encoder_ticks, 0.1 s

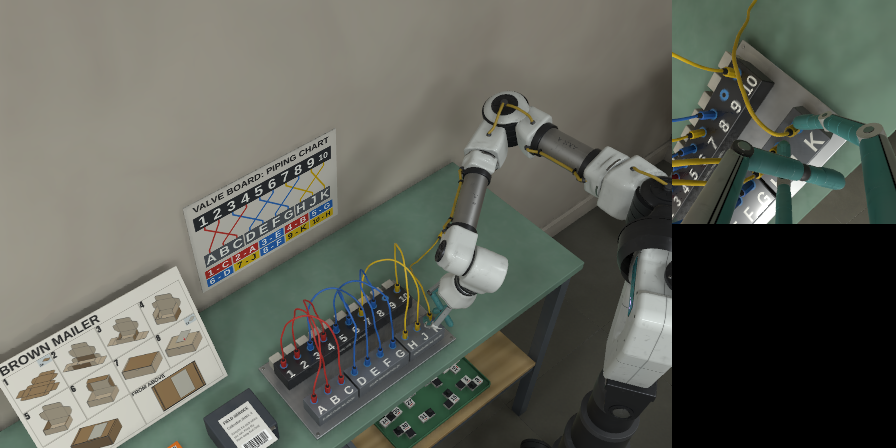R joints 89 37 -107 126 -125 89 121, 432 -129 87, 38 -19 -90, -80 42 -43, 47, tips 0 53 154, 16 9 200, -16 9 200. Torso joints 398. Base. Camera 272 938 1565, 23 -63 -74, -95 -32 -2
3060,2467,832,3478,630,3058,3427,47,0,53,154,16,9,200,-16,9,200,398,0,0,2048

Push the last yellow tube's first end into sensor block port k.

3070,2478,833,3469,655,3037,3402,46,0,54,155,16,8,199,-16,9,199,398,0,0,2048
